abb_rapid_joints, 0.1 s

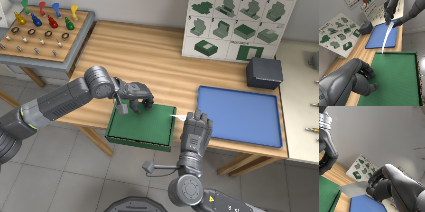R joints 30 53 -51 141 -27 -84 75, 459 -236 969, 71 -17 -68, 67 -14 73, 6, tips 16 34 124, 21 56 125, 4 56 125, -12 51 120, -27 55 109. L joints 77 14 -75 75 78 -61 3, 531 -68 889, -13 -4 -99, -55 83 4, 19, tips 15 -30 125, 21 -64 125, 4 -63 124, -12 -64 121, -28 -67 109. Torso joints 269. Base. Camera 213 -151 1528, 46 3 -89, 4 -100 -1
T_ROB_R: MoveAbsJ [29.9,53.2,-51.0,140.6,-27.3,-84.4,74.6], vmax, fine, tool0;
T_ROB_R: g_MoveTo 6.2;
T_ROB_R: Set_thumb [16.0,34.4,124.3];
T_ROB_R: Set_index [21.5,55.7,125.4];
T_ROB_R: Set_middle [4.2,55.6,124.9];
T_ROB_R: Set_ring [-12.0,51.2,119.6];
T_ROB_R: Set_little [-26.9,55.2,109.3];
T_ROB_L: MoveAbsJ [76.9,14.0,-75.5,75.5,77.6,-60.8,3.4], vmax, fine, tool0;
T_ROB_L: g_MoveTo 19.1;
T_ROB_L: Set_thumb [14.6,-29.6,124.7];
T_ROB_L: Set_index [21.1,-64.4,125.4];
T_ROB_L: Set_middle [3.8,-62.9,124.0];
T_ROB_L: Set_ring [-12.5,-63.8,121.1];
T_ROB_L: Set_little [-27.5,-67.1,109.1];
Set_torso [269.0];
Set_base [0.0,0.0,0.0];

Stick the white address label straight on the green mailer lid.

T_ROB_R: MoveAbsJ [30.0,58.4,-47.5,139.5,-21.2,-79.7,77.1], vmax, fine, tool0;
T_ROB_R: g_MoveTo 6.0;
T_ROB_R: Set_thumb [15.7,34.3,123.9];
T_ROB_R: Set_index [21.4,55.7,125.4];
T_ROB_R: Set_middle [4.3,55.6,124.9];
T_ROB_R: Set_ring [-12.0,51.3,119.5];
T_ROB_L: MoveAbsJ [76.6,14.0,-75.7,75.2,77.7,-60.9,3.3], vmax, fine, tool0;
T_ROB_L: g_MoveTo 20.3;
T_ROB_L: Set_thumb [14.7,-29.4,124.7];
T_ROB_L: Set_index [21.0,-64.5,125.7];
T_ROB_L: Set_middle [3.7,-64.5,125.3];
T_ROB_L: Set_ring [-12.6,-64.8,121.6];
T_ROB_L: Set_little [-27.6,-67.1,109.1];
